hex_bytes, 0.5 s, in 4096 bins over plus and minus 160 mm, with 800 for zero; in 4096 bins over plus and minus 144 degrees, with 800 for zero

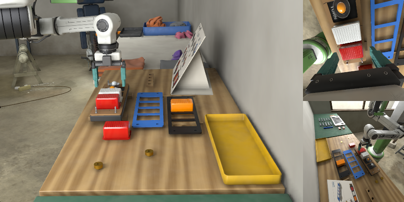R -169 400 1295, 0 100 -1, 100 0 -2, 94. Base. Camera 533, -1 35 94, 100 3 0

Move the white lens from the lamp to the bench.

A1F78A8F3800800800000800800800
